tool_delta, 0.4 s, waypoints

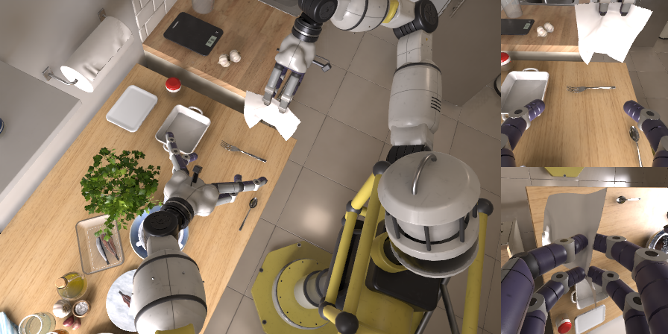R 209 1037 693, -19 90 -40, -40 -44 -80, 0, tips 29 -7 235, 29 17 236, -29 14 236, -29 -11 235. L 10 1061 465, 39 46 80, 90 -1 -43, 202, tips 29 159 208, 29 -164 206, -29 -80 235, -29 80 235. Camera 1295, 10 91 39, 99 -11 0

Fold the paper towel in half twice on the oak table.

R501515505503500499500t501516493i500474488m500475488r500522490 L500500499500500500500i500499500r500501500
